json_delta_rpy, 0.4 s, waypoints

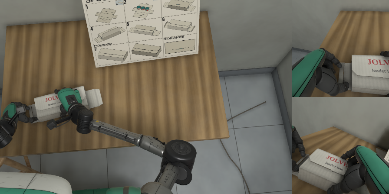R 505 49 34, 15 43 -89, 94 21 26, 58, tips 16 -3 125, 15 95 127, 6 45 63, -10 43 56, -22 42 51. L 474 161 23, 18 -43 -88, -81 -58 11, 26, tips 14 -18 125, 15 -74 126, 7 -43 74, -10 -40 66, -21 -39 59. Base. Camera 63 -249 1241, 35 -2 -94, -7 -100 0

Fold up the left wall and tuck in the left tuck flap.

{"right": {"position": {"x": 0.1, "y": 0.0, "z": -5.1}, "rotation": {"roll": 0.0, "pitch": -0.6, "yaw": -0.3}, "grip": 0.44, "thumb": {"thumb_x": -4.0, "thumb_y": 18.0, "thumb_z": 1.0}, "index": {"index_x": 0.3, "index_y": -10.9, "index_z": 1.3}, "middle": {"middle_x": 0.0, "middle_y": 0.0, "middle_z": -0.1}, "ring": {"ring_x": -0.3, "ring_y": -0.4, "ring_z": -0.5}, "little": {"little_x": 0.7, "little_y": -0.9, "little_z": 0.7}}, "left": {"position": {"x": 2.8, "y": 0.1, "z": 6.2}, "rotation": {"roll": -6.8, "pitch": 9.4, "yaw": -3.5}, "grip": 0.23, "thumb": {"thumb_x": 0.6, "thumb_y": -1.7, "thumb_z": 0.1}, "index": {"index_x": 0.8, "index_y": 2.3, "index_z": 0.0}, "middle": {"middle_x": 0.0, "middle_y": -0.4, "middle_z": 0.3}, "ring": {"ring_x": 0.0, "ring_y": 0.2, "ring_z": -0.5}, "little": {"little_x": 0.1, "little_y": -0.1, "little_z": 0.4}}, "base": {"forward": 0.2, "left": 0.6, "turn_left": 0.0}}
